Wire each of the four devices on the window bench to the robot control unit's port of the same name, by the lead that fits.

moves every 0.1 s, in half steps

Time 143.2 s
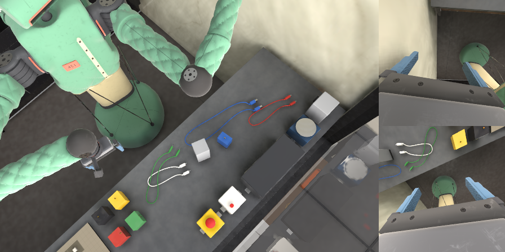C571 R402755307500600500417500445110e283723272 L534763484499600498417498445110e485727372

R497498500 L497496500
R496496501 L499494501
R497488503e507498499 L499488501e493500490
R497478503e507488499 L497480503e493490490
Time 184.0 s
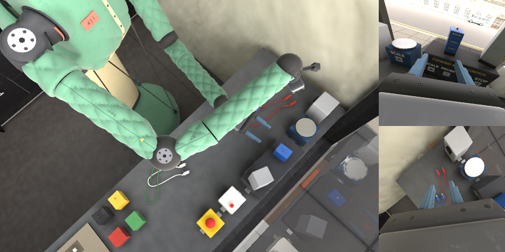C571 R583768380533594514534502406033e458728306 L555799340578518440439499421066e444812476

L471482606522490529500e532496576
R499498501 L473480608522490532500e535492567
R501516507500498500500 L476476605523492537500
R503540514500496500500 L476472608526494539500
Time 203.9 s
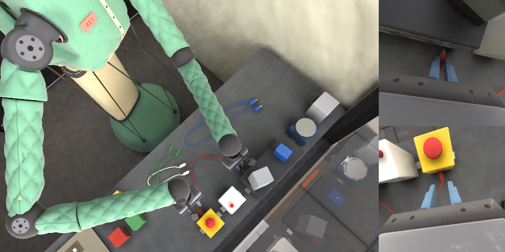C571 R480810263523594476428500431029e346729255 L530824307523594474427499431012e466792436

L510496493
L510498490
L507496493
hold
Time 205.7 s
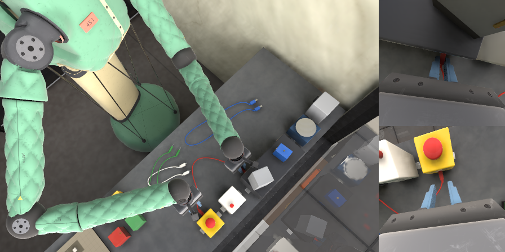C571 R480811263523594476428500431029e346729255 L532824305523594473427498431012e468790434

R493494518499488499505 L497496506501500501517
R488492535499474499500e497490497
R482490553500462500497
R482488561500454500500 L499492504
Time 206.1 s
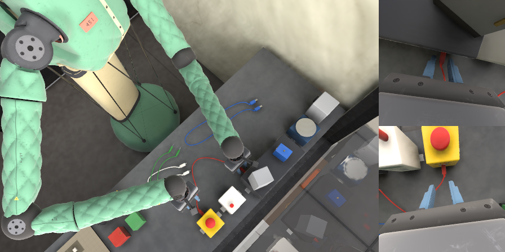C571 R478810269527594480439500421034e343726254 L532823305523594474427499431029e468790434

R478492568500448500500 L494472509
R478494568500446500500 L490450518
R478498568500448500500 L496436541
R477500570500446500500 L508434564
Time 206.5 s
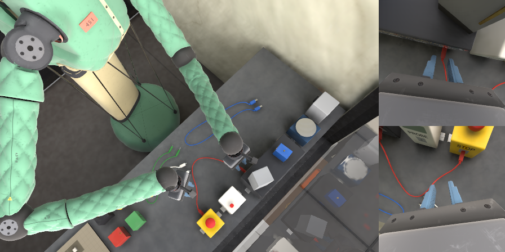C571 R474809283533594491473500404031e339724254 L531815309523594474427499431029e468791436

R475502568500446500500 L522440583
R477504567500446500500 L532450596
R477506567500448500500 L538460601499500501500e529510565
R475508565501448501500 L538466601
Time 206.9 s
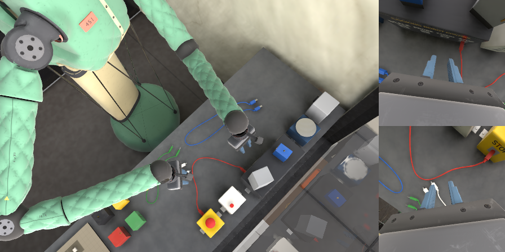C571 R469810296534594503511499401031e337722254 L537805327523594473427498431029e472795449

R474512567503448500500 L541470604500500500500
R474512564501448499500e511500500 L538474604
R474516564500446500500 L538478601
R475516563500446500500 L535482590
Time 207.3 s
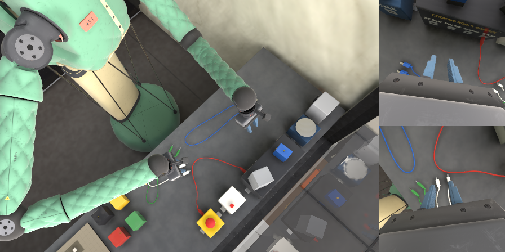C571 R464813309530594516548500412031e337722253 L545800348523594473427498431029e476797465

R474520564500446500500 L529486573
R474520564500448500500 L518490554
R477522558500452500500 L509494528
R477522553501456501500
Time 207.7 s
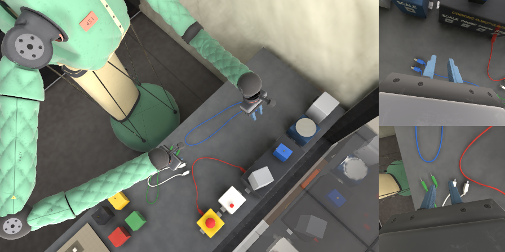C571 R459818322522594526577500436031e340725254 L549798359522594473427498431029e477798473

R481518543501464501500
R486512531500474500500 L499496501499500499500
R492506517500484500500
hold
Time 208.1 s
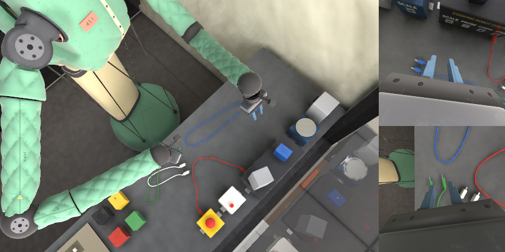C571 R456822328516594531588500453031e343727255 L549798359523593473427498431029e477798473

R499496504 L499498504
hold
hold
hold
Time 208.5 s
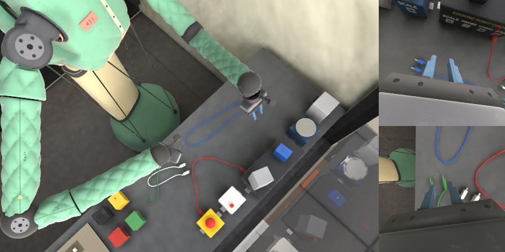C571 R456822328516594531588501453031e343727255 L549798359523593473427498431029e477798473

R501514499
R503532497
R504538499
R504534501
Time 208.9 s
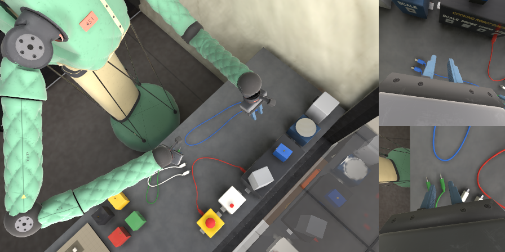C571 R457828328516594531588501453031e344730255 L549798359523593473427498431029e477798473

R501530501
R499524501
R497514503e513506501
hold
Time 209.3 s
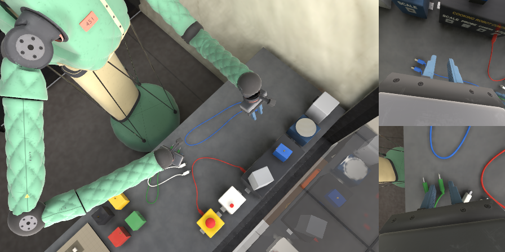C571 R457833327516594531588501453031e345732256 L549798359523593473427498431029e477798473

hold
hold
R500496503499500499469
hold
R499498501
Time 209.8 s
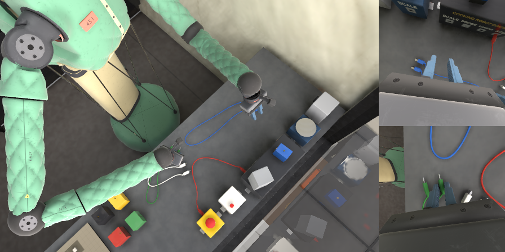C571 R457833328516594530588500453010e345732256 L549798359523593473427498431029e477798473

hold
hold
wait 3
R500494503
R500472503
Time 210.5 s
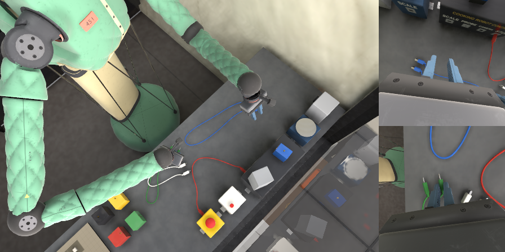C571 R457832327516594530588500453009e345732256 L549798359523593473427498431029e477798473

R504446501500506500500
R514424491500520500500
R524414484500536500500
R532420478500546500500
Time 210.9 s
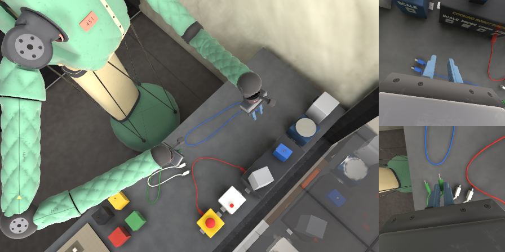C571 R460817325522594527578500438009e343727254 L549798359523593473427498431029e477798473

R535430478500552500500
R539438477500554500500
R541442473500554500500
R542450471500554500500e520498497
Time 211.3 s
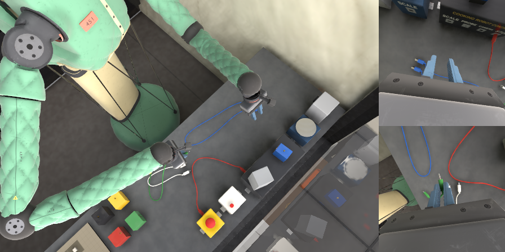C571 R469805319530594517549500413009e343725254 L549798359523593473427498431029e477798473

R541460470500554500500
R543470467500554500500
R545482463500552500500
R550492460499554499500
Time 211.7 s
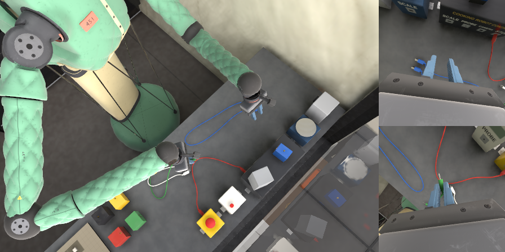C571 R478800311534594505513501401009e347726254 L549798359523593473427498431029e477798473

R553502457499554499500
R553510457497554500500
R550518457499554501500
R548524460500554500500
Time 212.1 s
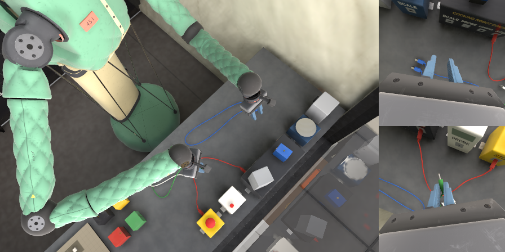C571 R490804301533594492474501404009e355733256 L549798359523593473427498431029e477798473

R545530463499554499500e554540519
R541538467497552500500
R536548471497552500500
R534560474499548499500
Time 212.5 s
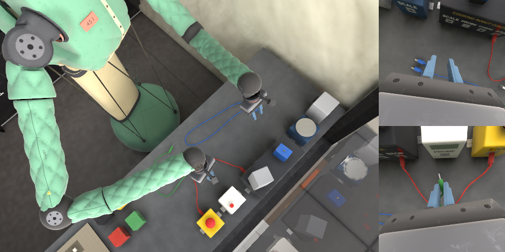C571 R498813294527594479439500420009e365742260 L549798359523593473427498431029e477798473

R534566474499540499500
R528558474500524500500
R521540479500510500500
R511520489
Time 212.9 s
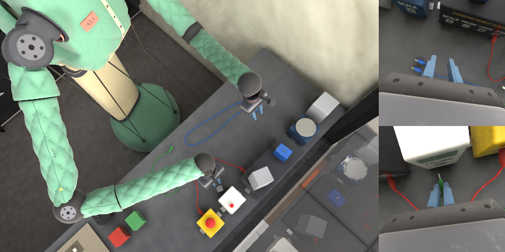C571 R504824288524594476428500431009e371749265 L549798359523593473427498431029e477798473

R503504497499500499500
hold
hold
R499496496500502500500
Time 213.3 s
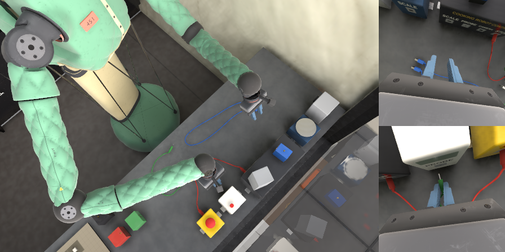C571 R504825288524594475428500431009e371750266 L549798359523593473427498431029e477798473

R500496486e510494498
R503496483
R504494487
R504494496499500499500
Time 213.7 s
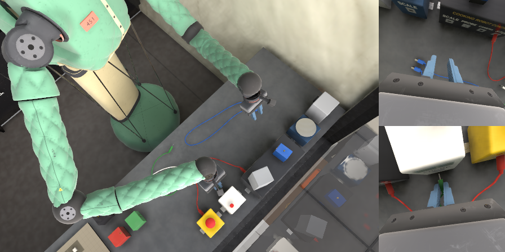C571 R505824285524594475427500431009e372748265 L549798359523593473427498431029e477798473

hold
hold
hold
R500496500
R501496496
